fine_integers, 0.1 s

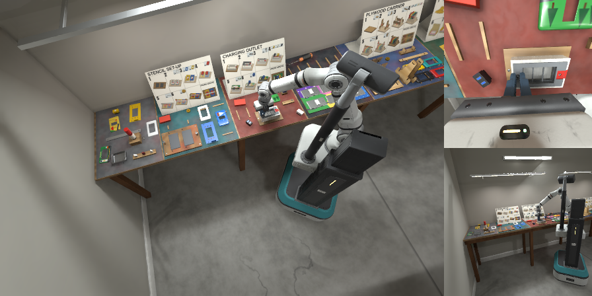R 80 496 49, 0 0 -100, 66 -75 0, 8. Base. Camera -715 314 1226, 36 25 -90, 40 -91 -9
8044,49590,4902,29346,11152,61,778,0,0,0

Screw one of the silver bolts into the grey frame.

8064,49600,4887,31307,3131,121,0,2,1,2
